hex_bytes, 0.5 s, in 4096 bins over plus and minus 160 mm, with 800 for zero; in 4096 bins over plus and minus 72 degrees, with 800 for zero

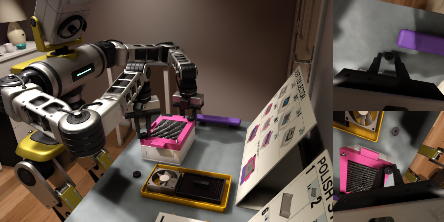R -99 454 799, -1 100 0, -97 -1 -23, 22. L 59 522 990, 0 100 0, 92 0 -39, 37. Base. Camera 1351, -2 43 90, 100 6 0

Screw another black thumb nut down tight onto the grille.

8008008008047FAA1BD63800800800800800800AA7800800800
